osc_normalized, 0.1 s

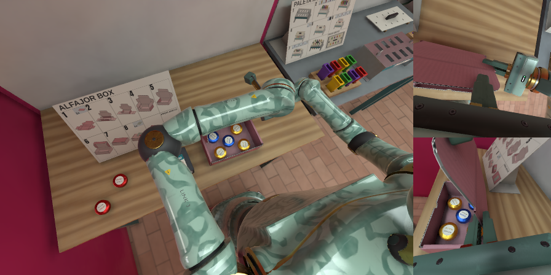R 476 -99 973, 16 85 -50, 93 3 36, 5. L 439 -61 1079, 34 -21 -92, -7 -98 19, 0. Base. Camera 212 239 1636, 32 -17 -93, -39 -92 3

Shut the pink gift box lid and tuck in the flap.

[-0.014, -0.003, -0.005, -0.001, -0.032, 0.000, 1.00, -0.049, 0.001, -0.037, -0.006, 0.004, 0.002, 1.00, 0.000, 0.000, 0.000]
